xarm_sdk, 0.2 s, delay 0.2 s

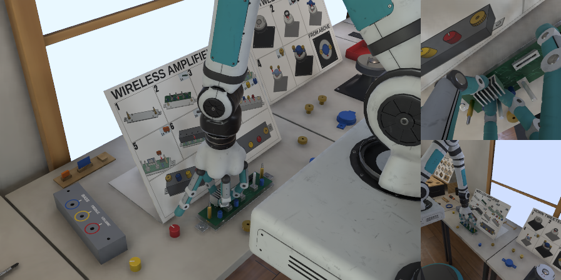R 399 1 841, 3 -5 -100, -100 0 -3, 19, tips 0 -19 147, 89 -29 145, 11 14 146, -10 13 146, -95 -31 143. Base. Camera -80 549 1505, 55 -60 -58, -73 -68 0
arm.set_servo_cartesian([399.1, 1.1, 841.0, -178.4, -3.1, -89.8])
arm.set_gripper_position(105)
arm.move_thumb(0.0, -18.7, 146.6)
arm.move_index(89.1, -29.0, 145.1)
arm.move_middle(11.0, 13.7, 146.4)
arm.move_ring(-10.4, 13.3, 146.4)
arm.move_little(-94.7, -30.7, 143.4)
base.move(0.0, 0.0, 0.0)

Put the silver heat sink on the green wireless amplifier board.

arm.set_servo_cartesian([398.2, 0.4, 838.3, -178.4, -3.1, -89.8])
arm.set_gripper_position(24)
arm.move_thumb(0.0, 0.0, 135.7)
arm.move_index(88.7, -28.8, 145.3)
arm.move_middle(11.8, 2.3, 142.1)
arm.move_ring(-10.4, 1.1, 141.3)
arm.move_little(-100.1, -32.9, 139.2)
